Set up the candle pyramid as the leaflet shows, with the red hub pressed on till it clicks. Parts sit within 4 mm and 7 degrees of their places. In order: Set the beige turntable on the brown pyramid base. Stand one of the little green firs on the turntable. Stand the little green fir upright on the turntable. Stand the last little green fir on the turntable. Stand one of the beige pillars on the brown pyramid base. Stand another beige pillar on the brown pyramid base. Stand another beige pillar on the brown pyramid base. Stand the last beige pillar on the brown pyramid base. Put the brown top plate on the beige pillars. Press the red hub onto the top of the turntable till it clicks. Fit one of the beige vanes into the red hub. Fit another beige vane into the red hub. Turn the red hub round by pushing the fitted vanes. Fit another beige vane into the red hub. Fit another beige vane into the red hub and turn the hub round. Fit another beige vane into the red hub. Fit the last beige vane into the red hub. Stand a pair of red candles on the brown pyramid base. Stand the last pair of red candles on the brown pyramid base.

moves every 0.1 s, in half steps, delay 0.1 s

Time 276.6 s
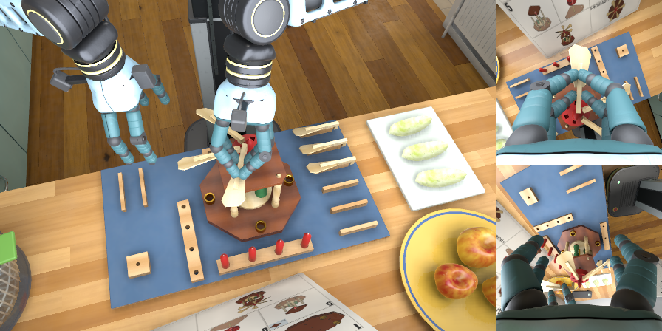C559 R457620342517598498507501600099t519442631i519558631m481558631r481442631e390586389 L495620325492590457401498514000t519504630i519493631m481490631r481510631e562575394

L501510503
L501506503
hold
L502500504
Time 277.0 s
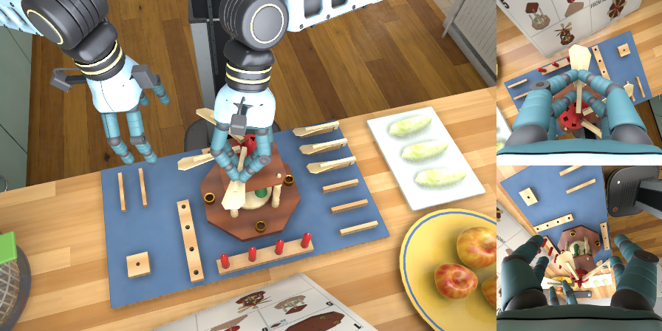C559 R457620342517598498507501600099t519442631i519558631m481558631r481442631e390586389 L495622325492590457401498514000t519504630i519493631m481490631r481510631e562576393

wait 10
L502500504
hold
hold
hold
L503498502500502500500
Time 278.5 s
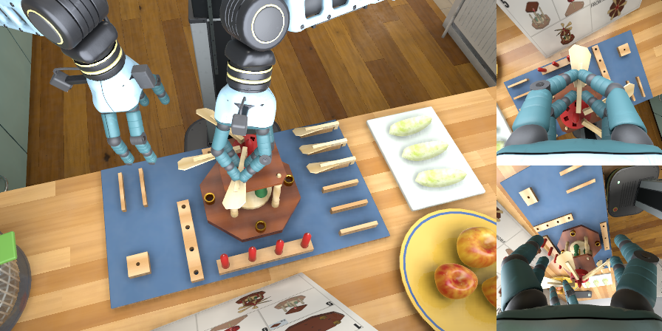C559 R457620342517598498507501600099t519442631i519558631m481558631r481442631e390586389 L495623325492590457401498514000t519504630i519493631m481490631r481510631e562577393

L503498502498502499500
L502498504496504500500
L501500506496506500500
L502500504496508500500
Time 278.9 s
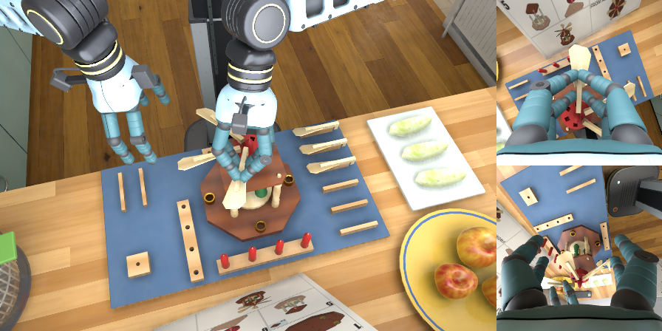C559 R457620342517598498507501600099t519442631i519558631m481558631r481442631e390586389 L495622325492589455401498516000t519504630i519493631m481490631r481510631e563577394

L502500504496508500500
L502500504496506500500
L501498503497504501500
hold
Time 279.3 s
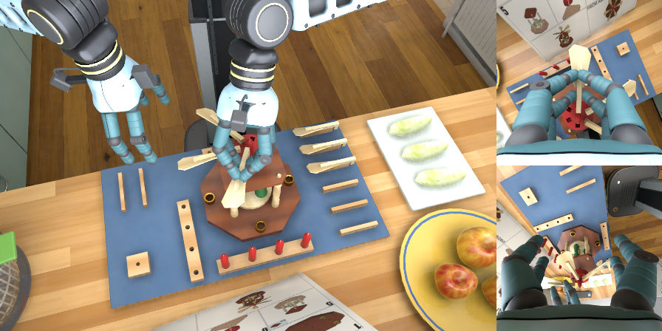C559 R457620342517598498507501600099t519442631i519558631m481558631r481442631e390586389 L495623325490588454402499520000t519504630i519493631m481490631r481510631e564577394

L501498503
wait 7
L501498503498502499500
hold
L501498503497502501500
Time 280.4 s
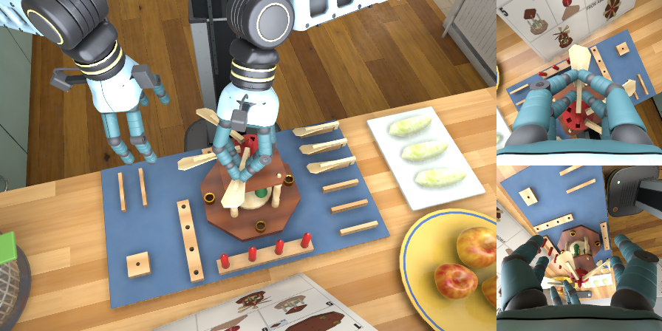C559 R457620342517598498507501600099t519442631i519558631m481558631r481442631e390586389 L495623325489588453402499521000t519504630i519493631m481490631r481510631e564577394

hold
L501500503
L501502503498500499500
L501504503
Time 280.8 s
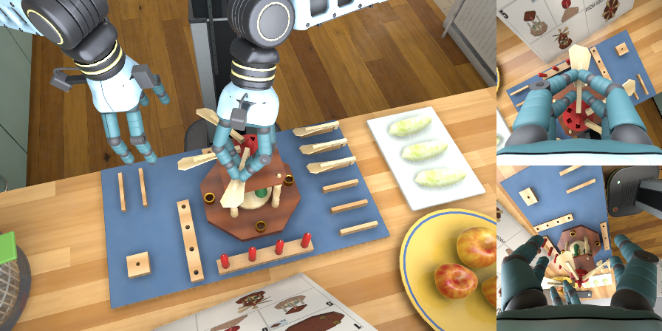C559 R457620342517598498507501600099t519442631i519558631m481558631r481442631e390586389 L495623325489587453402499522000t519504630i519493631m481490631r481510631e565577394

L500506504
L501506503
L501506503
L502506501
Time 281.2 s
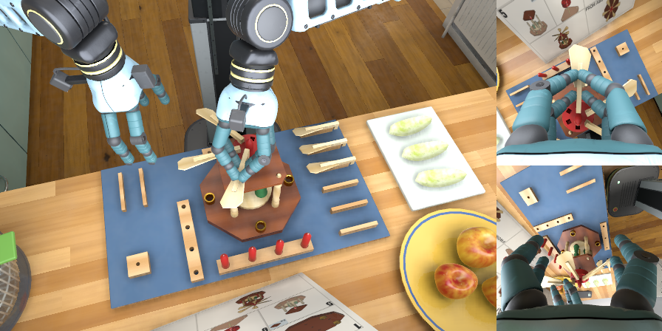C559 R457620342517598498507501600099t519442631i519558631m481558631r481442631e390586389 L495624325489587452402500522000t519504630i519493631m481490631r481510631e565577394

L501506503
L501506503
L501506503
L501506503
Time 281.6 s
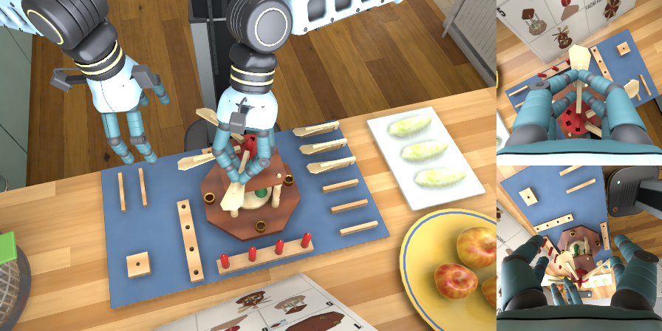C559 R457620342517598498507501600099t519442631i519558631m481558631r481442631e390586389 L495625325489587452402500522000t519504630i519493631m481490631r481510631e565578394

L501506503
L501506503
hold
hold
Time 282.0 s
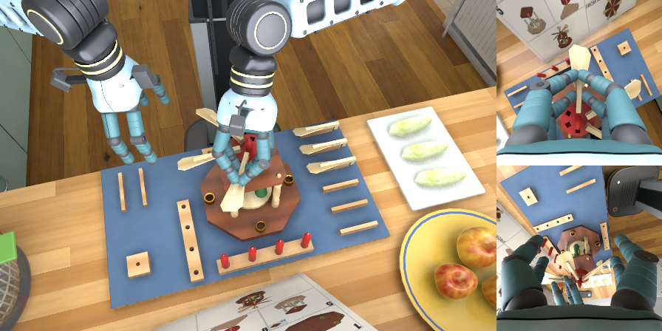C559 R457620342517598498507501600099t519442631i519558631m481558631r481442631e390586389 L495626325489587452402500522000t519504630i519493631m481490631r481510631e565578394

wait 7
Lt500495497i500509495m500511495r500489495
Lt500502499i500501498m500503498r500496497
Lt500511501i500492500m500495500r500505500
Lt500513501i500489501m500492500r500508500
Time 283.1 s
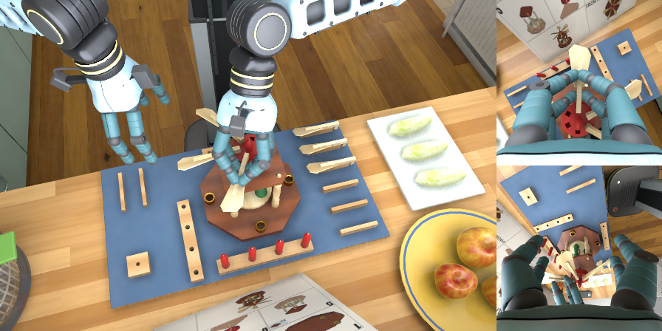C559 R457620342517598498507501600099t519442631i519558631m481558631r481442631e390586389 L495626325489587452402500522000t519505630i519493630m481490631r481510631e565579394

Lm500491500r500509500
Lm500494500r500506500
hold
Lm500499500
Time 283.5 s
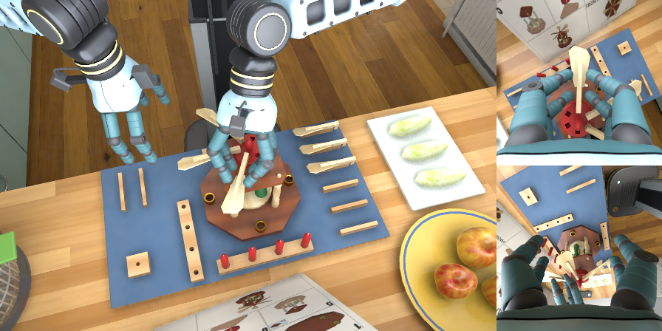C559 R457620342517598498507501600099t519442631i519558631m481558631r481442631e390586389 L495626325489587452402500522018t519517631i519483631m481482631r481518631e565579394

Lm500501500r500499500
Lm500501500r500499500
L502496504
L502492504
L502482504
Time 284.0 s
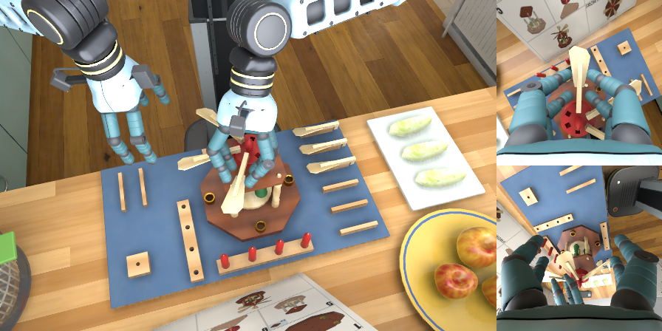C559 R457620342517598498507501600099t519442631i519558631m481558631r481442631e390586389 L495626325489587452402500522020t519518631i519482631m481482631r481518631e565579394

L501470503
L501462503
L501456503
L502460504
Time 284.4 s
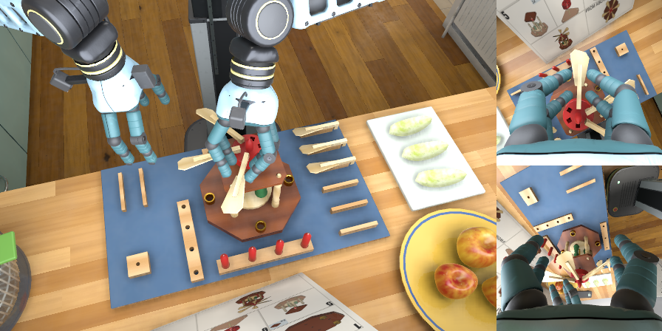C559 R457620342517598498507501600099t519442631i519558631m481558631r481442631e390586389 L495621325489587452402500522020t519518631i519482631m481482631r481518631e565577394

L502468504
L502480504
hold
hold
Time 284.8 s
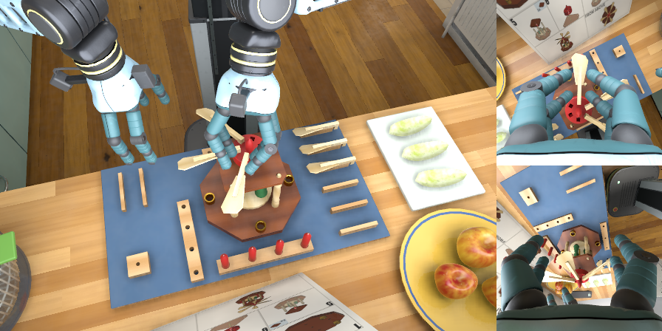C559 R457620342517598498507501600099t519442631i519558631m481558631r481442631e390586389 L495616325489587452402500522020t519518631i519482631m481482631r481518631e565575395

hold
L506498506500504500500
L511498509500508500500
L523498517500514500500
L536498522500520500500
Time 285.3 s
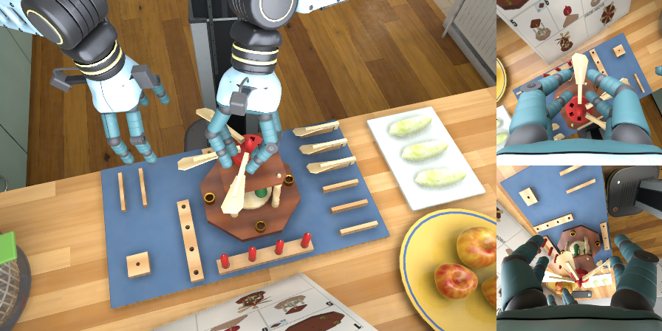C559 R457620342517598498507501600099t519442631i519558631m481558631r481442631e390586389 L496616326488587452403500524020t519518631i519482631m481482631r481518631e566575395

L554498531500528500500
L565498539501534498500
L572498543503542499500
L577498546503546499500
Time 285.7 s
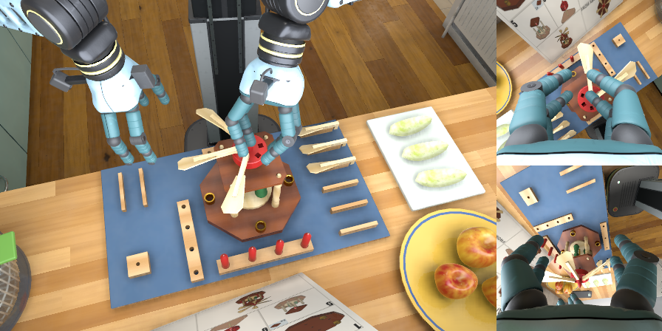C559 R457620342517598498507501600099t519442631i519558631m481558631r481442631e390586389 L503616330481587454407500538020t519518631i519482631m481482631r481518631e576576400

L581498548503548499500
L581498548501548498500
L580502550502546497500
L575510550504544498500
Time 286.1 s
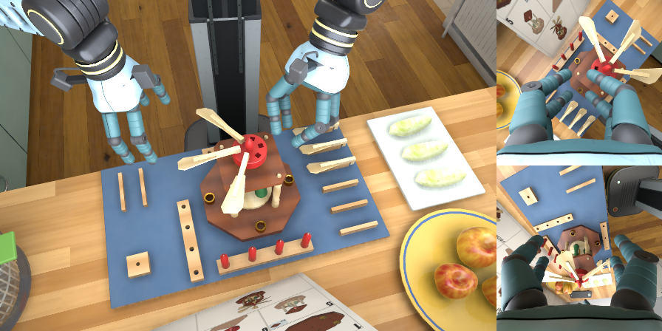C559 R457620342517598498507501600099t519442631i519558631m481558631r481442631e390586389 L517615338470587462422501562020t519518631i519482631m481482631r481518631e590580410

L570524546504542498500
L563538542503540499500
L558554536503536499500
L551564532503532499500
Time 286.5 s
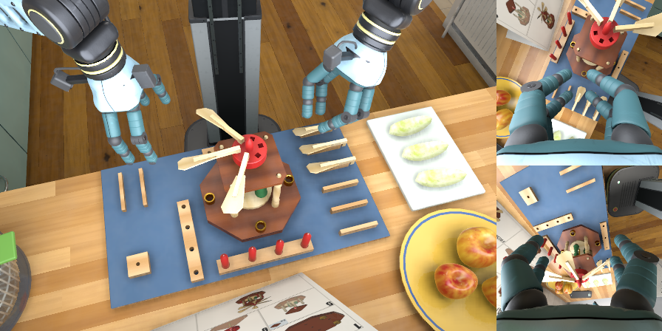C559 R457620342517598498507501600099t519442631i519558631m481558631r481442631e390586389 L529619346462588471440501580020t519518631i519482631m481482631r481518631e599584420

L547574527501530498500
L543578525501528498500
L539580524501528498500e512518522
L537580523501526498500
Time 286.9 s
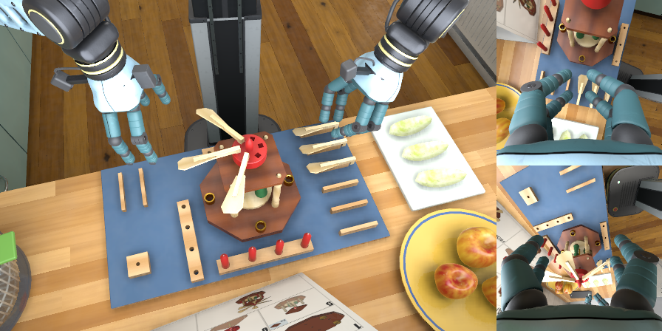C559 R457620342517598498507501600099t519442631i519558631m481558631r481442631e390586389 L538631351458588479457501590020t519518631i519482631m481482631r481518631e603589426

L531578522501522498500
L525578520501520498500
L517574515501514498500
L511572512500510500500
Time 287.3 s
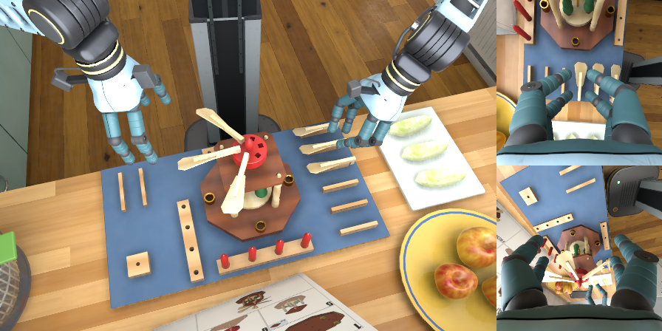C559 R457620342517599498507501600099t519442631i519558631m481558631r481442631e390586389 L544645355456589486470500595020t519518631i519482631m481482631r481518631e604592430

L505564508500506500500
L501556506
L498544503
L497536501
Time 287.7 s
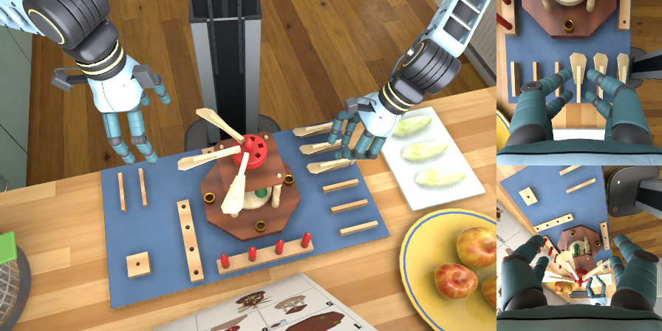C559 R457620342517599498507501600099t519442631i519558631m481558631r481442631e391586389 L546658356455589489475500597020t519518631i519482631m481482631r481518631e604596430

L497526501
L499516502
L499508502
L501504503
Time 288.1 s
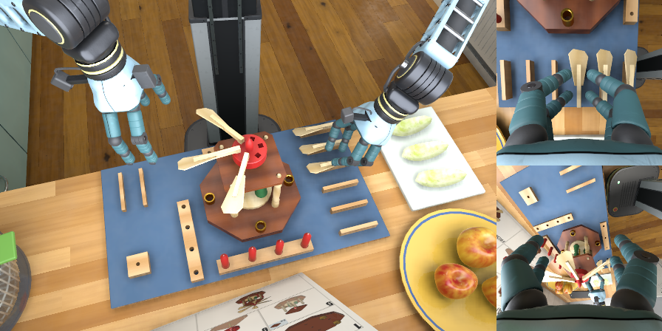C559 R457620342517599498507501600099t519442631i519558631m481558631r481442631e391586389 L545663356455589489475500597020t519518631i519482631m481482631r481518631e603597429

hold
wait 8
L497500501
hold
hold
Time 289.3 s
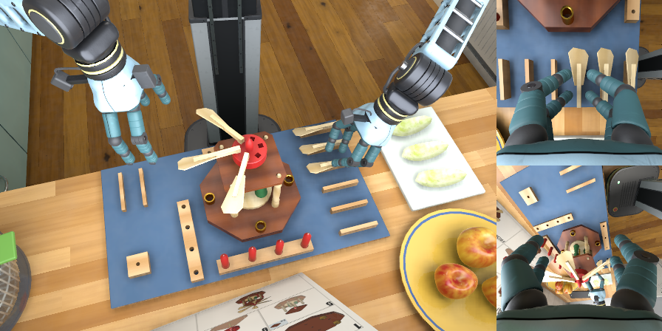C559 R457620342517599498507501600099t519442631i519558631m481558631r481442631e391586389 L546664356455589489475500597020t519518631i519482631m481482631r481518631e603598429

L496498502
hold
hold
L499500502
L499502502
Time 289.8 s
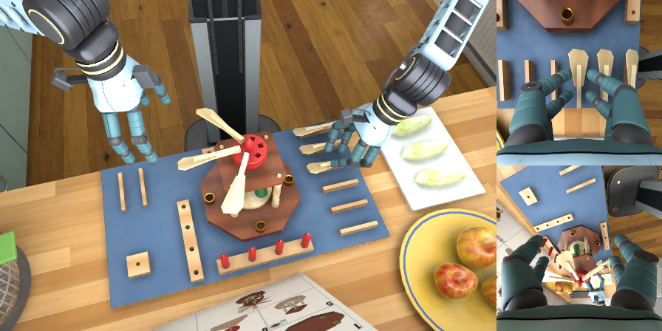C559 R457620342517599498507501600099t519442631i519558631m481558631r481442631e391586389 L545664356455589489475500597020t519518631i519482631m481482631r481518631e603598429

L499506502
L496506502t500499500i500502500m500501500r500499500
L496508502i500501500
L499510502i500502500
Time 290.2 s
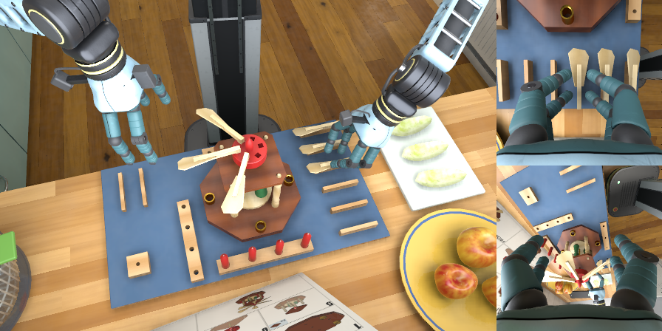C559 R457620342517599498507501600099t519442631i519558631m481558631r481442631e391586389 L545665356455589489475500597020t519518631i519482631m481482631r481518631e603598428

L499512502t500496499i500506498m500506499r500494499
L499512502t500499500i500501500m500499500r500499500
L499512502t500496499i500505499m500505499r500495499
L502510501t500500501i500499501m500499501r500501501
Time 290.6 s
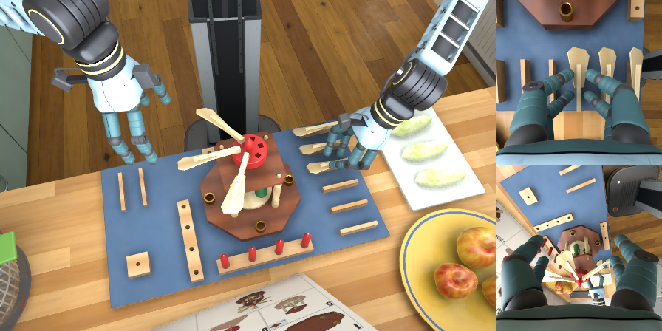C559 R457620342517599498507501600099t519442631i519558631m481558631r481442631e391586389 L545667356455589489475500597013t519515631i519486630m481485630r481514631e603599428

hold
hold
Lt500501500r500501500
Lt500494500i500505500m500505500r500494500
Lr500494500
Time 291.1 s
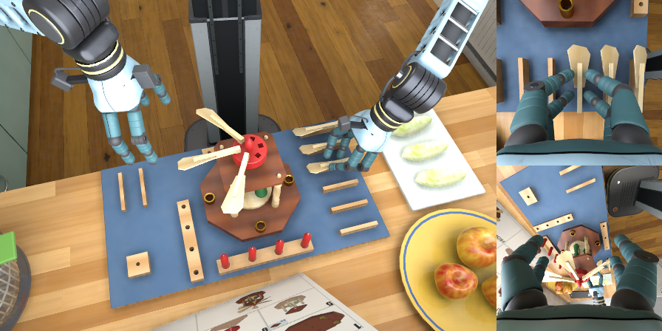C559 R457620342517599498507501600099t519442631i519558631m481558631r481442631e391586389 L545668356455589489475500597014t519515632i519485631m481485631r481515631e603599428

Li500506500m500506500
Lt500494500i500506500m500506500r500494500
Lt500494500i500506500m500501500r500499500
Lt500498499i500502499m500503499r500496499
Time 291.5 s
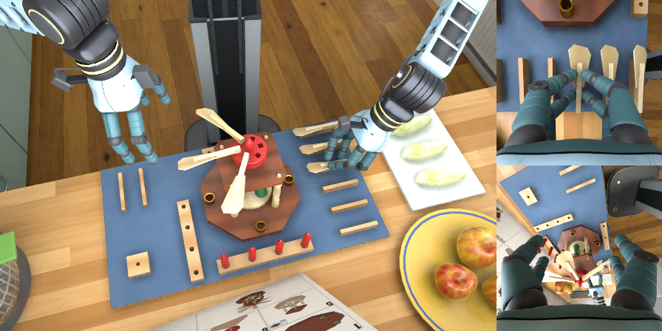C559 R457620342517599498507501600099t519442631i519558631m481558631r481442631e391586389 L545668356455589489475500597002t519509632i519491631m481489632r481511632e603599428

Lt500497497i500506496m500508496r500491496
Lt500494496i500511494m500513494r500486494
Li500511494m500514493r500486493
Lt500494497m500513494
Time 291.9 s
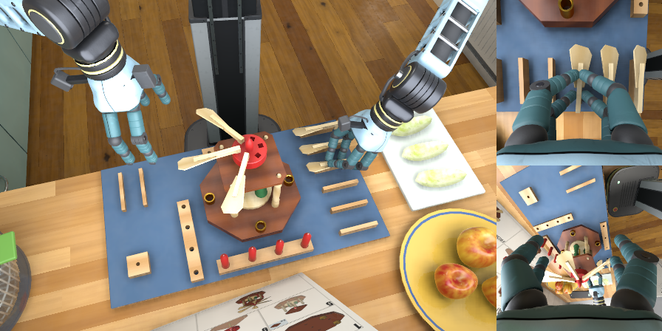C559 R457620342517599498507501600099t519442631i519558631m481558631r481442631e391586389 L545668356455589489475500597000t519506630i519494630m481490631r481510632e603599428

hold
hold
L499496502
L499494502
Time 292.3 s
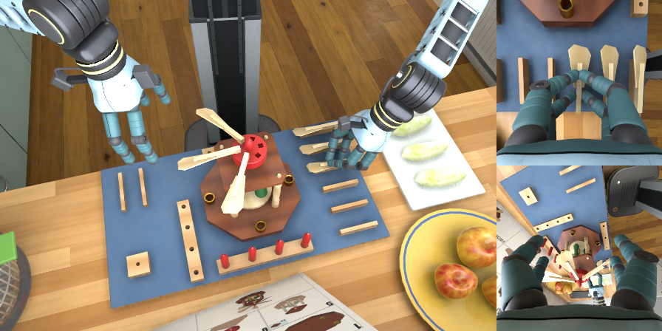C559 R457620342517599498507501600099t519442631i519558631m481558631r481442631e391586389 L545668356455589489475500597000t519505630i519494630m481490631r481509631e603599428

L499488502
L499482502500496500500
L499474502500490500500
L501464503500484500500
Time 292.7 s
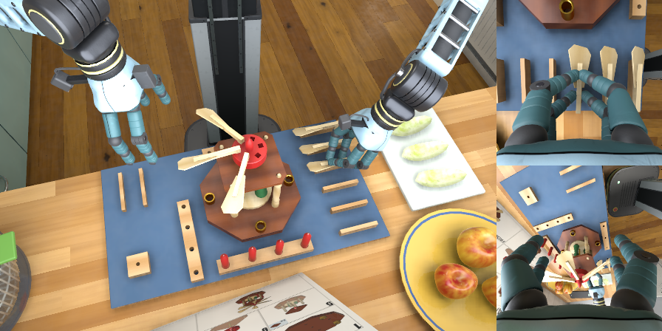C559 R457620342517599498507501600099t519442631i519558631m481558631r481442631e391586389 L545667356455589488474500597000t519506630i519494630m481490631r481509631e603599428

L501452506498478499500
L504442505498472499500
L504436505500464500500
L505430503499458502500
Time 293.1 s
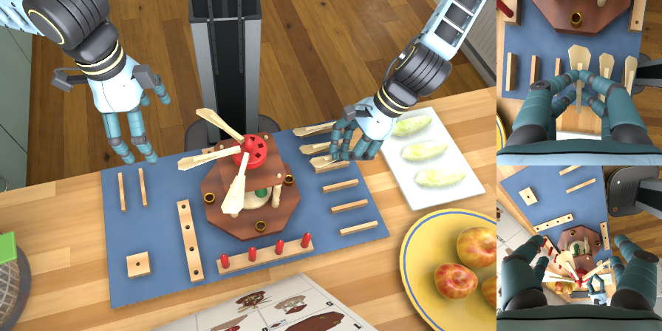C559 R457620342517599498507501600099t519442631i519558631m481558631r481442631e391586389 L546659356458589482463501593000t519506630i519494630m481490631r481509631e605596432

L503430502499456502500
L501430503499454502500
L501432503500454500500e507474511
L498430503500454500500
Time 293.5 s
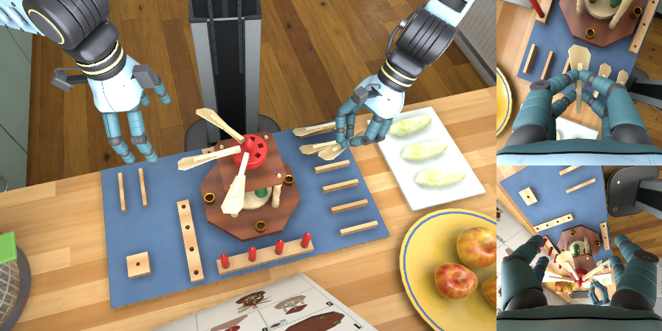C559 R457620342517599498507501600099t519442631i519558631m481558631r481442631e391586389 L547647356463588471440501580000t519506630i519494630m481490631r481509631e607593436

L494428501500454500500
L491428499500454500500
L485428498499454502500
L478426493499454502500
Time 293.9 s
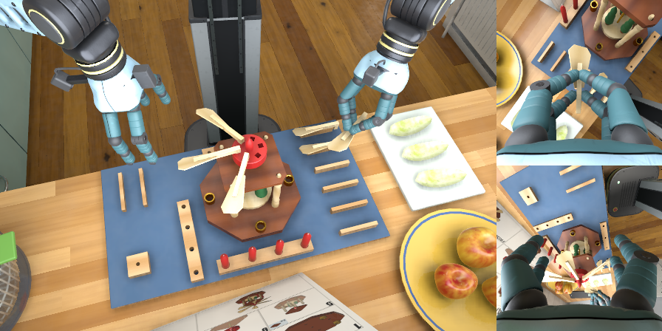C559 R457620342517599498507501600099t519442631i519558631m481558631r481442631e391586389 L546635356473588462420501560000t519506630i519494630m481490631r481509631e607589438

L471426489499454502500
L467430484500456500500
L462440481500456500500
L459450479500454500500
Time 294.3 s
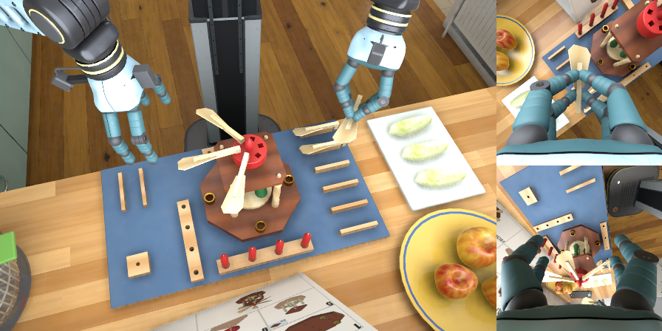C559 R457620342517599498507501600099t519442631i519558631m481558631r481442631e391586389 L543622354484588456406500535000t519506630i519494630m481490631r481509631e605585431

L456462477499454502500
L452472475497454501500
L452482472498454499500
L449492468498454499500e436474429
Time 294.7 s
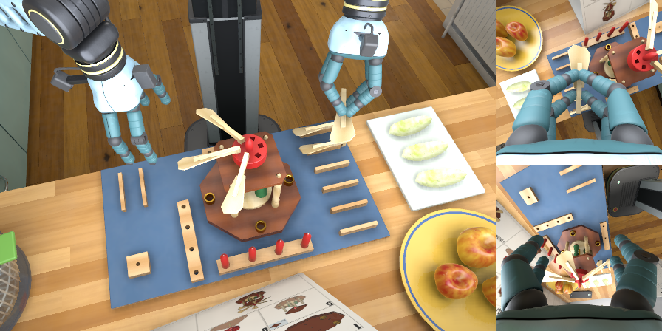C559 R457620342517599498507501600099t519442631i519558631m481558631r481442631e391586389 L535615349496588453400500508000t519506630i519494630m481490631r481509631e598581420

L449496465498454499500
L447498467497454501500
L447498467497454501500
L449500468497452501500
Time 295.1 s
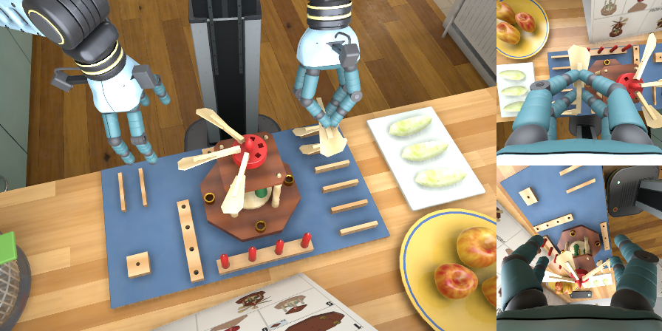C559 R457620342517599498507501600099t519442631i519558631m481558631r481442631e391587389 L527614343510588453402500480000t519506630i519494630m481490631r481509631e586577407

L449500468497454501500
L450500466497454501500
L452500467497456501500
L454500469497456501500
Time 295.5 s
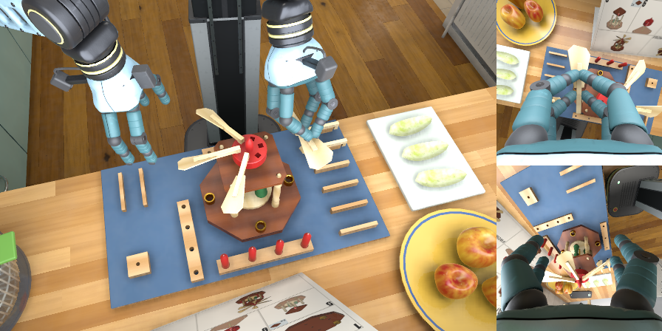C559 R457620342517599498507501600099t519442631i519558631m481558631r481442631e391587389 L518614336523588458412500453000t519506630i519494630m481490631r481509631e572575398

L459504474497462501500
L466510479500468500500
L475516484500476500500
L481520488497482501500
